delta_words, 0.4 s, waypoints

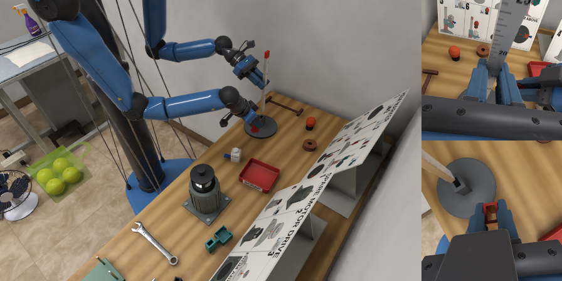R 131 742 789, 50 82 27, 48 0 -88, 19. L 160 618 876, 67 47 -57, -65 0 -76, 17. Base. Camera 855, -6 72 69, 100 8 0

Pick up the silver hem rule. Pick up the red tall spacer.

R up 1 close 19 L down 29 away 5 tipaway 0 close 17 B500500500
